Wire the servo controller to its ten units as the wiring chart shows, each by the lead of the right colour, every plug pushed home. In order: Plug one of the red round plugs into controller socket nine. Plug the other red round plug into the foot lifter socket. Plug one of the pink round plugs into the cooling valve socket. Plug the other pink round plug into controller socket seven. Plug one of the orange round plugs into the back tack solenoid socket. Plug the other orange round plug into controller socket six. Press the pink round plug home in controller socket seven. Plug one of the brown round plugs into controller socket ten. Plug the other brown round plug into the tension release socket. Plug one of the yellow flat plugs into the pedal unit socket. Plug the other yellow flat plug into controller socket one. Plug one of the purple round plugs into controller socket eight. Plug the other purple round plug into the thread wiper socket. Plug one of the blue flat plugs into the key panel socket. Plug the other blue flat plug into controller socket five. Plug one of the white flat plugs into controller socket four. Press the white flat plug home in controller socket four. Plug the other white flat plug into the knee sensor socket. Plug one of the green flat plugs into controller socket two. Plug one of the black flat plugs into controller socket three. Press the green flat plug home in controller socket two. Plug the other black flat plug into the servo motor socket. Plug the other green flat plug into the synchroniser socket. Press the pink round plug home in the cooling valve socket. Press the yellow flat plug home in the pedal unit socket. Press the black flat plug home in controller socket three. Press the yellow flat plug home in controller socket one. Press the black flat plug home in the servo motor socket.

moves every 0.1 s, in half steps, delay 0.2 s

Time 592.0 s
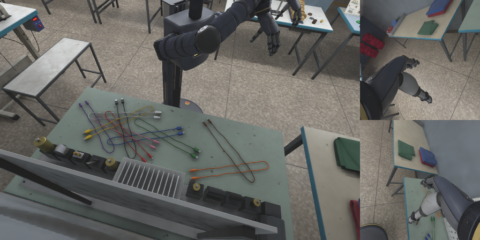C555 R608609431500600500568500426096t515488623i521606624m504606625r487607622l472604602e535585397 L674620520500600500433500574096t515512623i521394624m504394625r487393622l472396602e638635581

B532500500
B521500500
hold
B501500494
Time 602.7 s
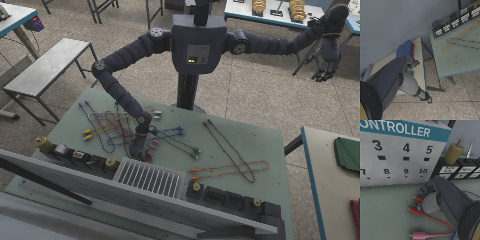C555 R466710333531591471431501427013t515527624i516567625m506544574r490540566l479539559e414640418 L661620409500600500495500600096t515512623i521394624m504394625r487393622l472396602e672635479

hold
hold
R497498503
R496498507
R496500507
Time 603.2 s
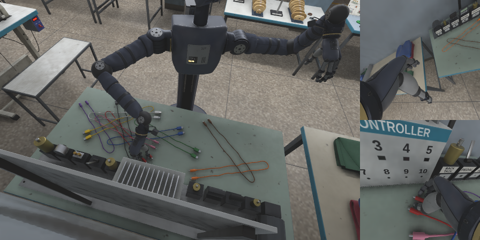C555 R466710333531591471431500427013t515527624i516567625m506544574r490540566l479539559e414640418 L661620409500600500495500600096t515512623i521394624m504394625r487393622l472396602e672635479

R496502507500502500500
hold
hold
hold
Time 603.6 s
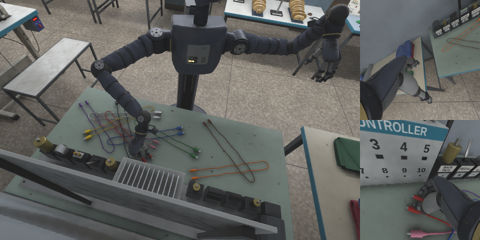C555 R465710335531591471431500428013t515527624i516567625m506544574r490540566l479539559e413640419 L661620409500600500495500600096t515512623i521394624m504394625r487393622l472396602e672635479

hold
hold
R500502500
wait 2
Rt500506500i500497500
hold
Ri500497501
Rt499505500i500497501
Rt499505500i500495500
Rt499505500i500493500
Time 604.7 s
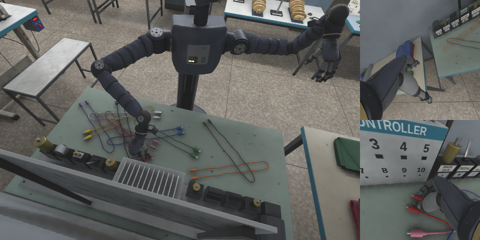C555 R465710335531591471431501428007t516532625i516564626m506544574r490540566l479539559e413640419 L661620409500600500495500600096t515512623i521394624m504394625r487393622l472396602e672635479

Rt499505500i500493500
Rt499502499i500497499
Rt501516494i503484494m500500498r500500498l500500499
Rt503530486i506472486m500500497r500500497l500500497
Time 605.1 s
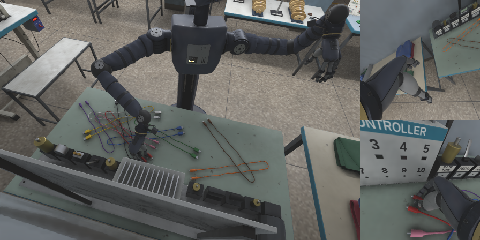C555 R465710335531591471431500428001t515535625i515559627m506544574r490540566l479539559e413640419 L661620409500600500495500600096t515512623i521394624m504394625r487393622l472396602e672635479

Rt505539479i508465479m500500497
Rt505537480m500500497r500500497l501500498
Rt505537480i508465479m500500497r500500497l501501498
Rm500500497l501501498
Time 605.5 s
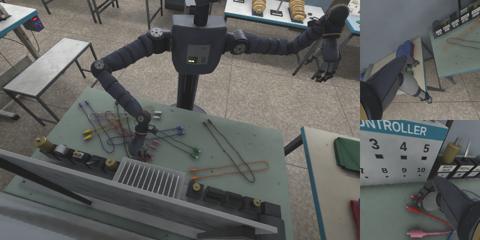C555 R465710335531591471431500428000t516537624i516557625m506544571r490540563l479540556e413640419 L661620409500600500495500600096t515512623i521394624m504394625r487393622l472396602e672635479

R500500500m500500497r500500497l500500498
R500492500m500500497l500500498
R500484500500502500500t504534482i507467482m500500497r500500497l500500498
R501476499499506501500t503527488i505474488m500500497l500501498
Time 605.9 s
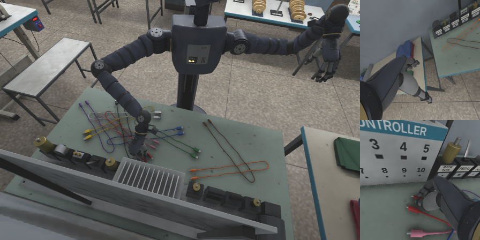C555 R465710335531591471431500428000t516538624i516557625m506544567r491540560l479540554e413640419 L661620409500600500495500600096t515512623i521394624m504394625r487393622l472396602e672635479

R506474497499514501500t502519493i504482493m500500497r499501497l500501498
R509480494500522500500t501518494i503482493m500500497
R510488493500526500500t502519492i502480491m500501498l500501499
R511492494500528500500t502514495i500486494r500502499
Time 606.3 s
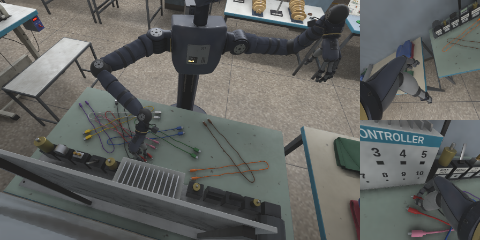C555 R466706334528591468425500433000t515538624i519558626m507544564r490541557l479541551e414639417 L661620409500600500495500600096t515512623i521394624m504394625r487393622l472396602e672635479

R510494496500530500500t504517493i502484492r500502500
R499500501500498500500t501497502i498502502m500499512r500499510l501497509
Rt502500502i500500502
Ri500498501
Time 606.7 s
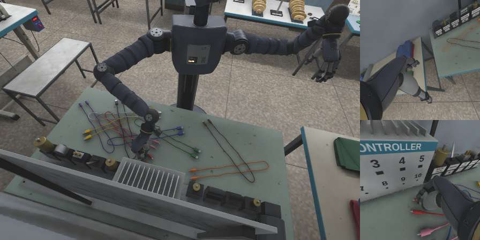C555 R468704333522591464414500448000t513543623i517552624m507545563r490542556l478542551e418639414 L661620409500600500495500600096t515512623i521394624m504394625r487393622l472396602e672635479

Rt502508498i501491497m500500502l500500501
Rt503518493i503482492m500500497r500500498l500500498
Rt504526488i505475488r500500497
Rt505530485i506472485m500500497r500500498l501500498
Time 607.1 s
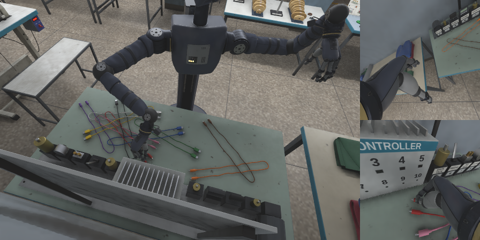C555 R467704334524591465418500443000t514542625i517552626m507544574r490541566l479539559e417639415 L661620409500600500495500600096t515512623i521394624m504394625r487393622l472396602e672635479

Rt504520491i504479490r500500499
Rt504506498i501499499m500499500
Rt501475504i498524504m500500502r500500501
Rt502453501i497547500m500500504r500500502l500500501
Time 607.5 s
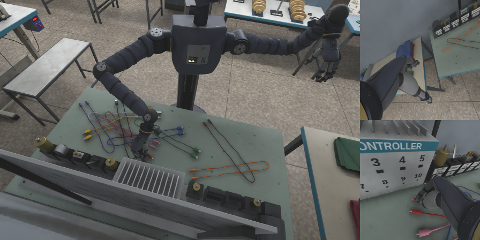C555 R467704334524591465418500443000t512544624i517551625m507544570r490540563l480539557e417639415 L661620409500600500495500600096t515512623i521394624m504394625r487393622l472396602e672635479

Rt503456501i499548497l500500502
R500500500t502469496r500500502
Rt501484496
Ri500503499l500500501
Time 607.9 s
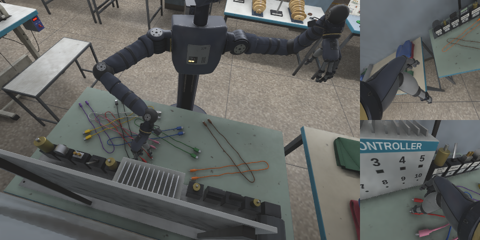C555 R467704333524591465418500443057t515500626i515599625m507543574r490540565l479539558e417639415 L661620409500600500495500600096t515512623i521394624m504394625r487393622l472396602e672635479

hold
hold
hold
Rt500511502i500488502
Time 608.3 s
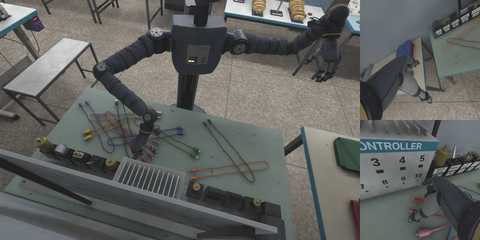C555 R467704333524591465418500443071t515488623i515605624m507543574r490540566l479539559e417639415 L661620409500600500495500600096t515512623i521394624m504394625r487393622l472396602e672635479

R500500500501498501500t500516500i500482498
R499502499504494504500t500516496i500485496
R499504499506492506500t499512490i500488486
R499504499506490506500t500512484i501489485
R499504499507490504500t501511487i501490489
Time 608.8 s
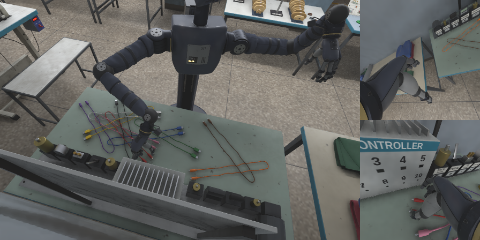C555 R467705333523592468420499440044t516506621i515586621m507543574r490540566l479539559e417639415 L661620409500600500495500600096t515512623i521394624m504394625r487393622l472396602e672635479

R499504496507488504500t501513492i501490496
R500504497507488507500t501510497i501494499
R500502497507488507500t501504500i501495500
R500502497508490506500i500496500
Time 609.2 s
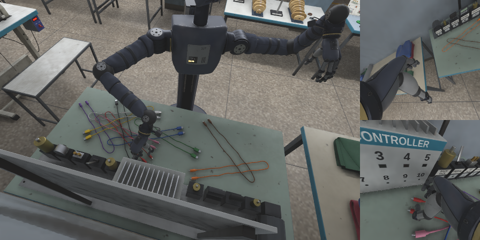C555 R466706333522594474425500434021t516521607i517572608m507543574r490540566l479539559e417638414 L661620409500600500495500600096t515512623i521394624m504394625r487393622l472396602e672635479

R500502497507490504500t500499500
R500504497504492504500t500502500i500498500
R499502499503494503500
R500502500503496503500t500504498i501495498m500500499r500500499
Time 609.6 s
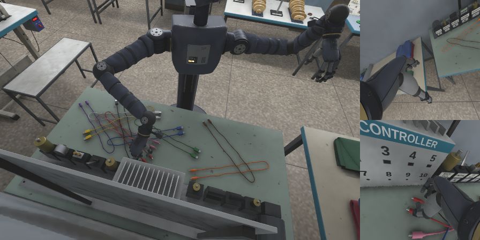C555 R466706333520596481430500429017t517524607i517567608m507543574r490540566l479539559e418637413 L661620409500600500495500600096t515512623i521394624m504394625r487393622l472396602e672635479

Rt500502500i500499500m499500500r500500501
Rt500503499i500497499m500500499r500500499
Rt500500501i499502501m500500501r500500501
hold
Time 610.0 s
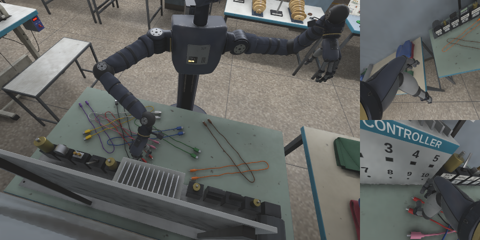C555 R466707333519597483432500427011t517528606i518564607m506543573r490540566l479539559e418637413 L661620409500600500495500600096t515512623i521394624m504394625r487393622l472396602e672635479

Ri500502501
R501500504i500501500
R504502507
R507502510
R510502513
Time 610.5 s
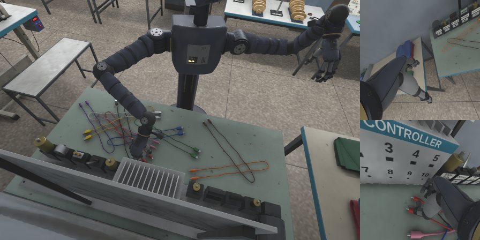C555 R467707333519597482432500427013t517527607i517566608m506543574r490540566l479539559e418637413 L661620409500600500495500600096t515512623i521394624m504394625r487393622l472396602e672635479

R511502514500502500500
R513504516
R515504518
R514506520499502499500
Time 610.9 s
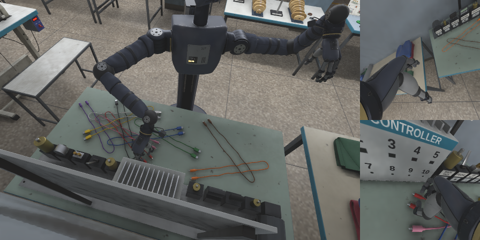C555 R469708336519597482431500428013t517527607i517567608m506543574r490540566l479539559e418638413 L661620409500600500495500600096t515512623i521394624m504394625r487393622l472396602e672635479

R511510517
R508516511
R506518506
R503516503
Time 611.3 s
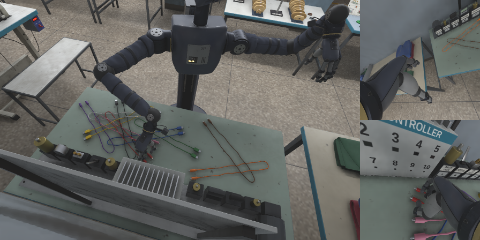C555 R472710340519596481430500428013t517527607i517567608m506543574r490540566l479539559e418639413 L661620409500600500495500600096t515512623i521394624m504394625r487393622l472396602e672635479

R500512500
R500508500
R500504500
hold
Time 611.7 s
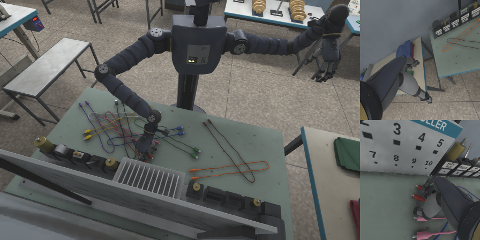C555 R472713340519596481430500428013t517527607i517567608m506543574r490540566l479539559e419640413 L661620409500600500495500600096t515512623i521394624m504394625r487393622l472396602e672635479

hold
hold
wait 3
R500502500
R500504500501500501500
